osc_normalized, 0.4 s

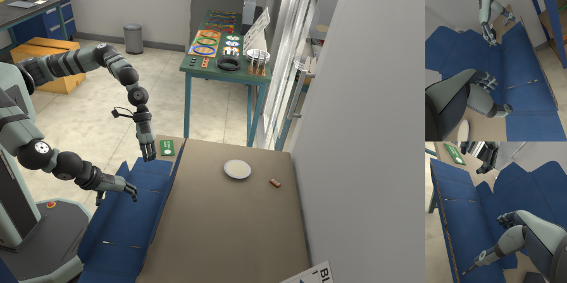R 595 -176 948, -1 0 -100, 81 59 -1, 81, tips 13 -10 103, 18 89 104, 3 90 105, -11 90 102. L 596 38 947, 0 -1 -100, -59 80 -1, 50, tips 13 -8 104, 18 -71 105, 4 -70 105, -10 -71 102. Base. Camera 928 -666 1628, -10 77 -62, 98 20 9

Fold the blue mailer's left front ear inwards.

[0.169, 0.121, -0.463, 0.010, -0.010, -0.014, -0.56, 0.001, 0.055, 0.003, 0.000, -0.063, 0.003, 0.000, -0.064, 0.000, 0.000, -0.063, 0.001, -0.355, -0.010, -0.028, -0.267, 0.173, 0.277, -0.24, 0.000, 0.000, 0.000, 0.000, 0.000, 0.000, 0.000, 0.000, 0.000, 0.000, 0.000, 0.000, 0.000, 0.000, 0.000]
